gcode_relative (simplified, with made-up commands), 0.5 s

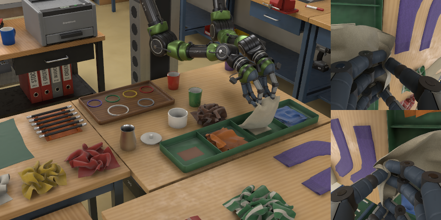R 754 -41 156, 56 9 -83, -83 -3 -56, 0, tips 0 -6 145, 12 8 145, -12 5 147. L 754 29 165, 56 -9 -83, 83 -2 56, 0, tips 0 6 145, 12 -8 146, -12 -6 148. Base. Camera 1861 -1159 1003, -73 46 -50, 52 85 1

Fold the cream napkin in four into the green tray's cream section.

T1 G91 G1 X30.5 Y-0.2 Z-28.7 A0.4 B-3.6 C-0.1 S0.1
T2 G91 G1 X30.5 Y-0.4 Z-28.9 A0.4 B-3.6 C0.0 S0.0
